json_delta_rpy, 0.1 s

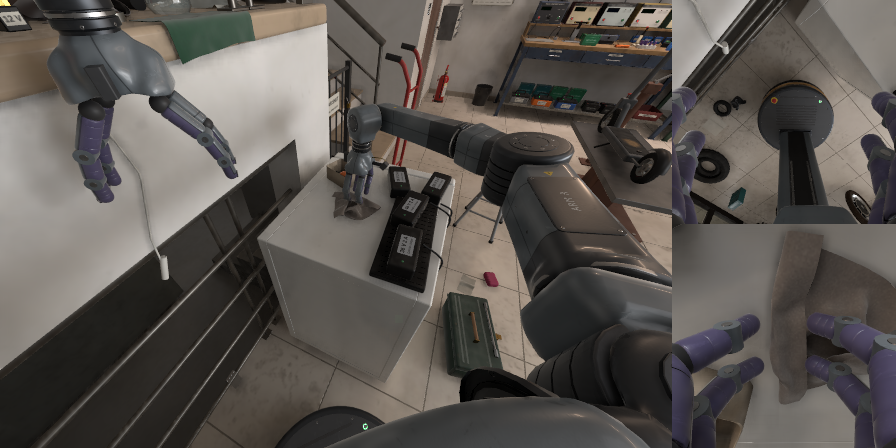R 759 -344 883, 0 0 -100, -71 71 -1, 40, tips 22 -30 176, 22 30 176, -22 30 176, -22 -30 176. L 525 104 1216, 0 0 -100, 0 -100 0, 151, tips 22 88 176, 22 -88 176, -22 -88 176, -22 88 176. Head -20 45. Camera 127 -28 1430, 66 -24 -71, -34 -94 0

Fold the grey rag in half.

{"right": {"position": {"x": 1.5, "y": -1.6, "z": 5.0}}}
